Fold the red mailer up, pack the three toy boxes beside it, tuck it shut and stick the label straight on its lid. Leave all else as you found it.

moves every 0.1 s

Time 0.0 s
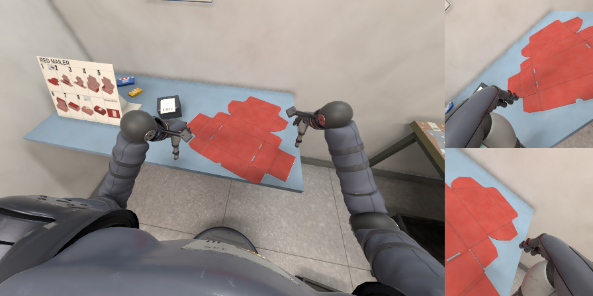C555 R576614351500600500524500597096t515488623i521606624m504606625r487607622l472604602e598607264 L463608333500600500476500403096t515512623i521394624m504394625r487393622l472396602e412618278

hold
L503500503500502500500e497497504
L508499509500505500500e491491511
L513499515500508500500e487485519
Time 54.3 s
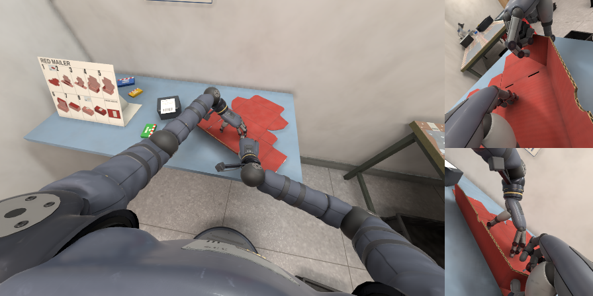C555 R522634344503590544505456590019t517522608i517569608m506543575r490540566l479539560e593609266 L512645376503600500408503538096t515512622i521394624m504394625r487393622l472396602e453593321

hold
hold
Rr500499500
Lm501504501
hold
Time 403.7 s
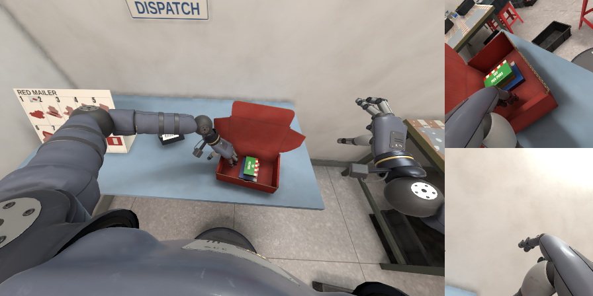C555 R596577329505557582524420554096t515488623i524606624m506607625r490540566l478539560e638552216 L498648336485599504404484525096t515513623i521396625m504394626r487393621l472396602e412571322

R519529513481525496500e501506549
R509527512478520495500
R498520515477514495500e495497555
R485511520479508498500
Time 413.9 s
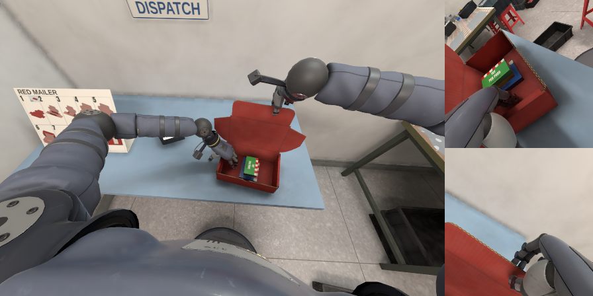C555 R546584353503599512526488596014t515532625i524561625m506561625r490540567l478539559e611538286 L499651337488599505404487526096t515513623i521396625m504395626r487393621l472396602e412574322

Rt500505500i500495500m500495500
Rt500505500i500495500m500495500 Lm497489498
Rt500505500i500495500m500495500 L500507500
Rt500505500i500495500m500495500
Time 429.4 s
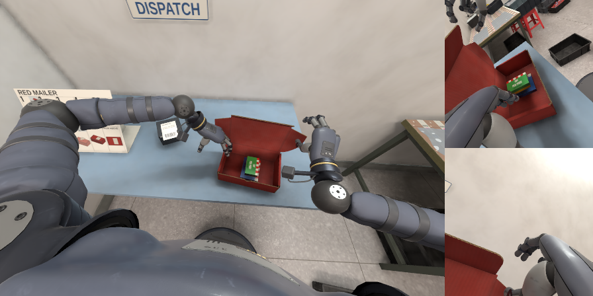C555 R567590332501559581529422556055t515512624i524582625m506582625r491540566l479539560e632574244 L490623335494599492400494504096t515512623i521396625m504394625r487393621l472396602e396561315

R516500502492497510500 L483485507493486495500
R516501502492497510500 L482487508493486495500
R516502502493497509500 L481488509494485495500
R515502502493497509500 L482490510494485495500
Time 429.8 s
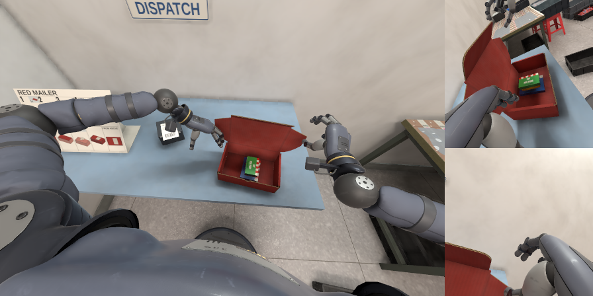C555 R573591332488567574537434566055t515512624i524582625m506582625r491540566l479539560e636566235 L483617338505598482402501482096t515512623i521396625m504394625r487393621l472396602e388559308

R514503502492497510500 L483490509493486494500
R514503503492497510500 L484491510493486494500
R512503504493496509500 L486492511493485495500
R510504504493496509500 L489492511493485495500
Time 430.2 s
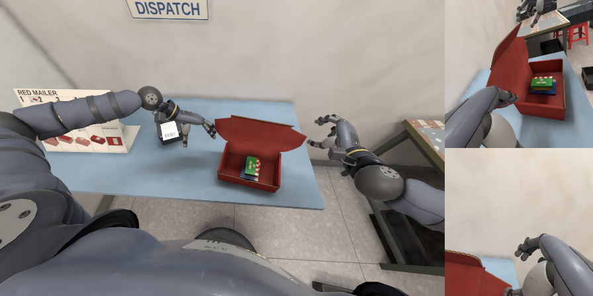C555 R578592333475572565542448574055t515512624i524582625m506582625r491540566l479539560e638560228 L477613342517595475408507461096t515512623i521396625m504394625r487393621l472396602e382558301

R510504503492497510500 L491491510494486495500
R509503503492497510500 L494491510494486495500
R508503503492497509500 L497490510493486494500
R507504504492497509500 L499490511493485494500
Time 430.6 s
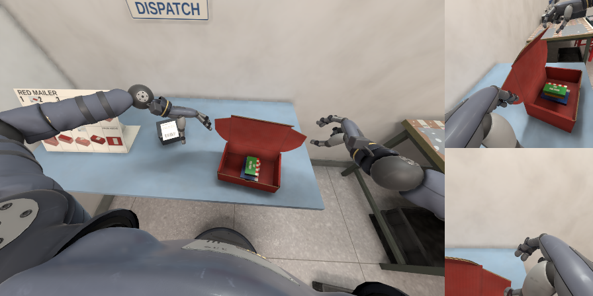C555 R581594334461574555544463582055t515512624i524582625m506582625r491540566l479539560e638557225 L475609346531590471419509442096t515512623i521396625m504394625r487393621l472396602e379557297

R506505504492497510500 L500490512494485495500
R506505505493497510500 L501490513494486495500e498495498
R506505505493497509500 L500491513494486495500
R505505505492496509500 L500492513493485495500
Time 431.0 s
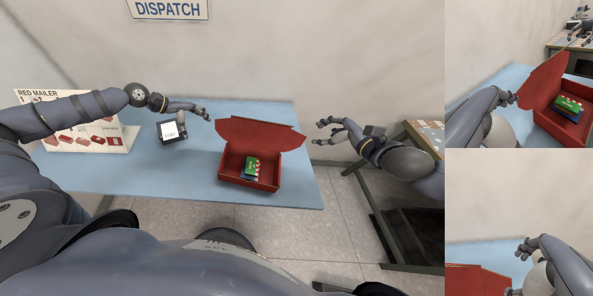C555 R583596336449573544545479587055t515512624i524582625m506582625r491540566l479539560e638556225 L475605352544585471434508425096t515512623i521396625m504394625r487393621l472396602e378556296

R504505504492496509500 L500492514493485495500
R504505505493497510500 L500492514494486494500
R504507505493497510500 L499494513494486494500
R503507504493497509500 L499496512494485495500
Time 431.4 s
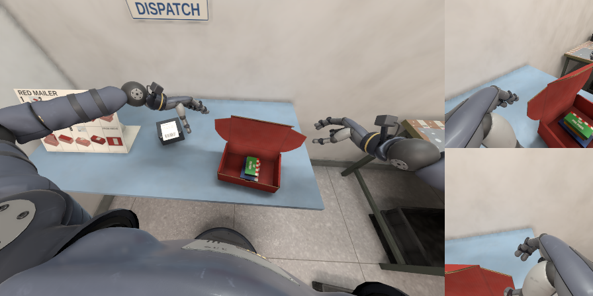C555 R585599338436570533542495591055t515512624i524582625m506582625r491540566l479539560e638555227 L475601357557578473452505412096t515512623i521396625m504394625r487393621l472396602e378555296

R502506504493497508500 L501497511494485495500
R502505503494498507500 L505498510493486495500
R501503503496499505500 L510499509493486495500
R500502501498499502500 L516499507494486495500
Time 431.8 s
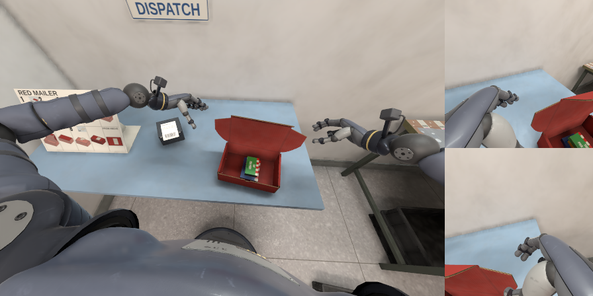C555 R585600339429565526539507592055t515512624i524582625m506582625r491540566l479539560e638555230 L478600362568571479472498404096t515512623i521396625m504394625r487393621l472396602e378555297

R500500500 L519499506495487495500e507498511
Re500497502 L517501504496490496500
L513500503497493497500
L507500501498496498500
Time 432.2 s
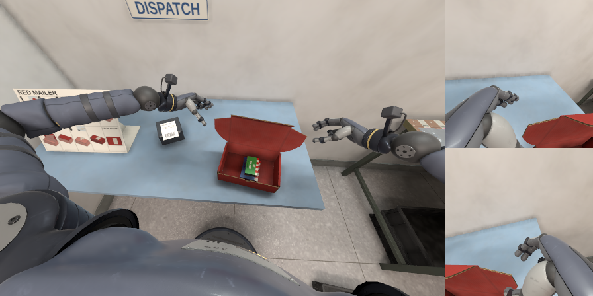C555 R585600339428565525538507592055t515512624i524582625m506582625r491540566l479539560e638553230 L485599365574565486487494401096t515512623i521396625m504393625r487393621l472396602e381554301

hold
hold
R500500500
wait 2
R500500499
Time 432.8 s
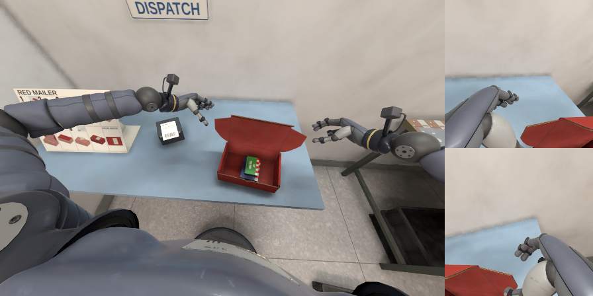C555 R585600339428565525538507592055t515512624i524582625m506582625r491540566l479539560e638553230 L486600365575565487488493401096t515512623i521396625m504393625r487393621l472396602e381555301

hold
L500500500
hold
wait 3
Li501498499r500507501l500501500
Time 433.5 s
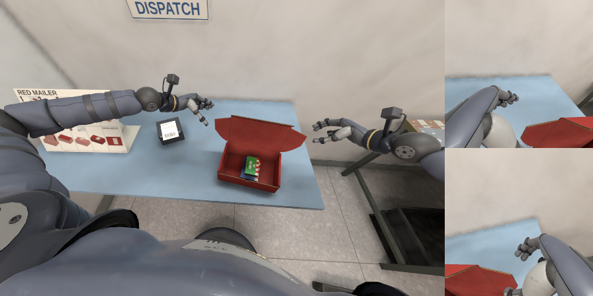C555 R585600339428565525538507592055t515512624i524582625m506582625r491540566l479539560e638553230 L486600365575565487488493401096t515512623i521396625m504393625r487393621l472396602e381555301

Li502498499m501500500r500533498l502518506
Li503498499m502500500r502562474l505548500
Li502497499r503557449l507562475
Lr503532452l505545453
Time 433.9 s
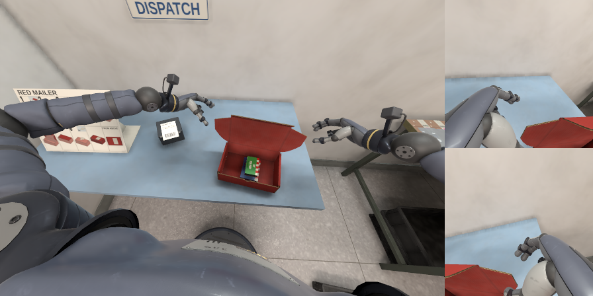C555 R585600339428565525538507592055t515512624i524582625m506582625r491540566l479539560e638553230 L486600365575565487488493401096t515512623i523398625m506394625r490459585l477454593e381555301

Ll503518461
Ll501501481
Lr500500498
Lr500500498l501500498
hold
Lr500500498l500500498
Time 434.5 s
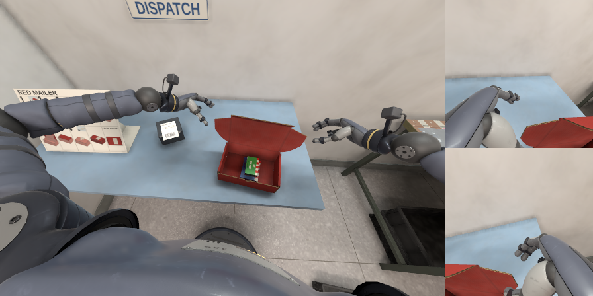C555 R585600339428565525538507592055t515512624i524582625m506582625r491540566l479539560e638553230 L486600365575565487488493401096t515512623i523397625m506394625r490460568l479461561e381555301

Lr500500498l500500498
hold
Lr500500498
Lr500499499
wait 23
R498502501t500506500i500494500m500494500 L502502499t500489502i500506501m500506500
R496503501t500512500i500488500m500488500 L504503499t500483502i500512501m500512500
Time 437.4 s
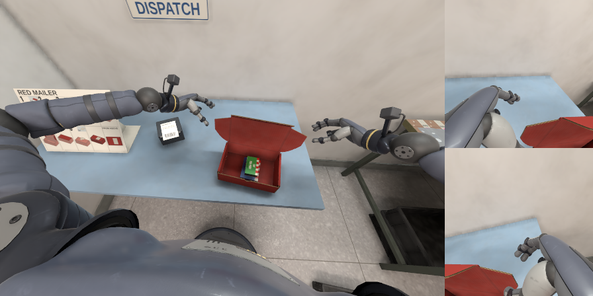C555 R585601339428565525538507592050t515514624i524579625m506579625r491540566l479539560e638553230 L486600365575565487488493401094t515507624i523400626m506397625r490460566l479461560e382555301

R494505502i500488500m500488500 L506505499m500512500
R493506503500499501500i500497500m500497499r500500499l500500499 L507506499t500489500m500512500
R492508503t500499500i500498500m500498500r499500500l500500499 L509508499499500500500t500491500i501506499m500512500
R492509504t499500500i500499500m500498500 L510509498t500489499i500508499m500512500
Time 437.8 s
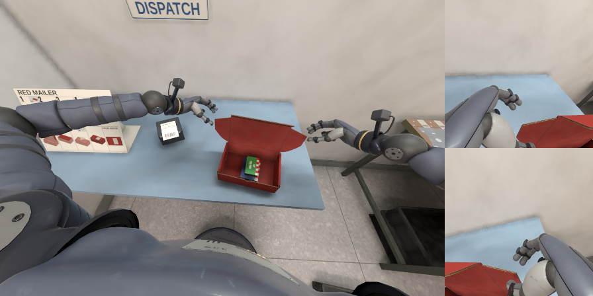C555 R582603340428565524537508592034t515522624i524571625m506571625r490540566l479539559e638555233 L489603364575565486488492401064t515491625i524411626m506413625r490460566l479461560e383556303

R492509504499500500500t501512497i499492498m500492498r500500498l500500499 L510509498t500488500i500509500m500512500
R492509503t500502500i500499500m500499500r501500500l500500501 L510508498500501500500t500490500i500510500m500512500
R492508503t501507499i500497500m500497499r500500499l501500500 L509508498t500491500i500512500m500512500
R492507503500499500500t499495501i501503501m500503501r500500501l500500501 L508508498t500493500i500512500m500505500
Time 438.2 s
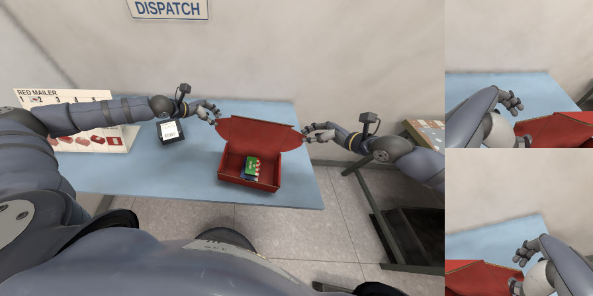C555 R578607342427565523537508592024t515528623i524567625m506567624r490540565l479539559e637556236 L494607363575565485487492401038t515479625i524425626m506427625r490460566l479461560e386559306

R494506502t500497501m500502501 L506506499t500498500i500506500m500505500
R496504501 L504504499499500501500t500501500m500501500
R498502501 Lt500496499i500503499m500504499r500500499l500499499
L501500500500500500500t500498500i500502500m500501500r500500499
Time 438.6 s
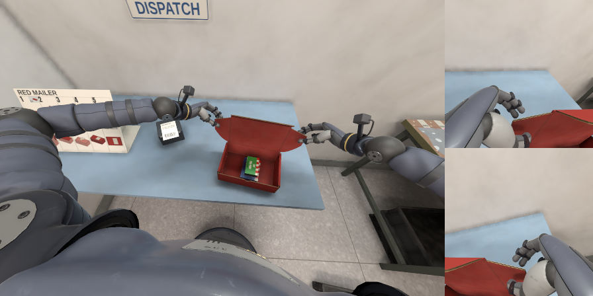C555 R577609342427565523536509593030t515524624i524569625m506569625r490540566l478539560e637557238 L495608363574565485487491401031t515476624i524430625m506431625r490460566l479461560e387560307

L500500500t500494499i500504499m500503499
Lt500501500i500499500m500499500r500500501
Rt500504500i500497500m500496500 Lt500497500i500504500m500503500r500500501
Rt500505500i500496500m500495500 Lt500497500m500504500
Rt500505500i500496500m500495500 Li500504500m500504500
